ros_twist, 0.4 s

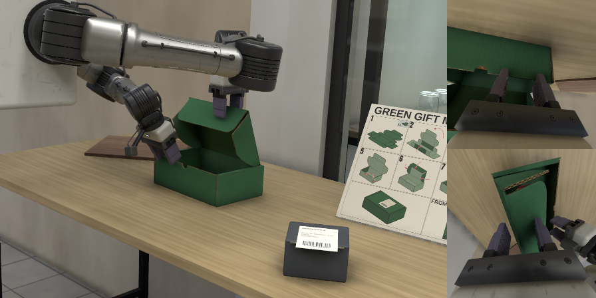R 522 -75 219, 0 0 -100, -98 -18 0, 46. L 397 15 94, 50 9 -86, -18 98 0, 46. Base. Camera -422 -1491 532, 54 81 -24, 84 -54 4

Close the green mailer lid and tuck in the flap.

right_twist: {linear: {x: -0.098, y: -0.019, z: -0.089}, angular: {x: 0.06, y: -0.36, z: 0.00}}
right_gripper: {position: 0.046}
left_twist: {linear: {x: -0.022, y: -0.004, z: 0.029}, angular: {x: 0.00, y: 0.00, z: 0.00}}
left_gripper: {position: 0.046}
cmd_vel: {linear: {x: 0.000, y: 0.000}, angular: {z: 0.000}}
